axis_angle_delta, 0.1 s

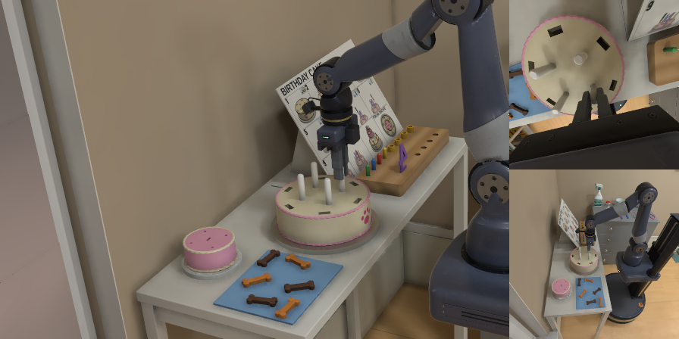R 423 -19 968, -1 0 -100, 0 -100 0, 13. Base. Camera -323 1450 1740, 50 -76 -41, -85 -51 -11

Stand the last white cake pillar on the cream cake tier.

position: 0.0 0.0 0.0; rotation: 0.13 -0.99 0.00 0.4; gripper: 1.1
